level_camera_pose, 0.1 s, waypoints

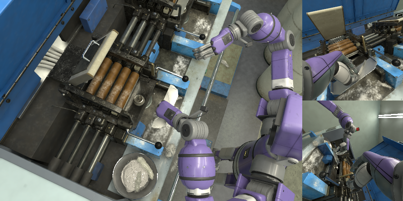R 188 795 526, -74 67 6, -45 -44 -78, 28, tips 15 24 125, 21 67 125, 4 68 125, -13 69 122. L 58 884 322, 4 93 36, 84 17 -51, 0, tips 17 -38 124, 25 -56 125, 6 -48 123, -10 -43 56. Base. Camera 1067, -1 93 38, 100 1 0
R547699381426567506455456422028t500500500i500500500m500500500r500500500 L514721331504593536584517449000t500500500i500500500m500500500r500500500 B500500500

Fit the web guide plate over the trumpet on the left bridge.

R543698378419557508463460416027t500499500i500499500m500499500r500498500 L513716331504585552586523454000t500483493i496512495m499503499r500500499 B499500500
